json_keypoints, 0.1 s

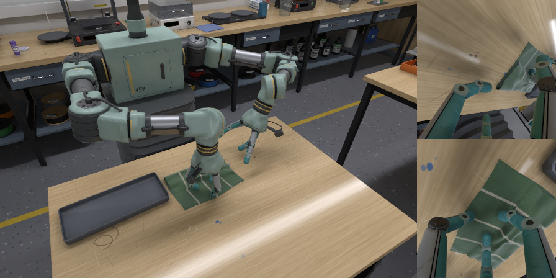R 516 24 16, -3 1 -100, -100 -8 3, 48, tips 0 -32 146, 28 16 147, -28 16 147. L 430 203 30, 3 -47 -88, 89 -39 24, 111, tips 0 96 140, -2 2 139, -79 -46 143. Base. Camera 1013 -231 628, -70 37 -61, 47 88 0
{"right": {"points": [520.1, 23.7, 135.7, 549.8, 27.3, 14.6, 482.0, 21.6, 16.9], "thumb": [0.0, -32.1, 146.1], "index": [27.6, 15.8, 147.0], "middle": [-27.8, 16.2, 146.9]}, "left": {"points": [426.1, 258.6, 136.4, 488.0, 177.2, 45.8, 371.6, 228.0, 14.9], "thumb": [0.0, 96.4, 139.9], "index": [-2.0, 1.5, 138.7], "middle": [-78.9, -45.6, 142.5]}, "base": [0.0, 0.0, 0.000]}

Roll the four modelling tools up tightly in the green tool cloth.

{"right": {"points": [517.1, 23.8, 134.4, 552.8, 27.9, 13.0, 472.0, 21.1, 16.0], "thumb": [0.0, -42.0, 146.2], "index": [32.3, 18.1, 146.9], "middle": [-32.0, 18.5, 146.8]}, "left": {"points": [426.2, 258.5, 136.4, 488.2, 177.1, 45.9, 371.6, 227.9, 14.9], "thumb": [0.0, 96.1, 140.1], "index": [-1.3, 1.0, 139.0], "middle": [-79.1, -46.1, 142.3]}, "base": [0.0, 0.1, 0.000]}
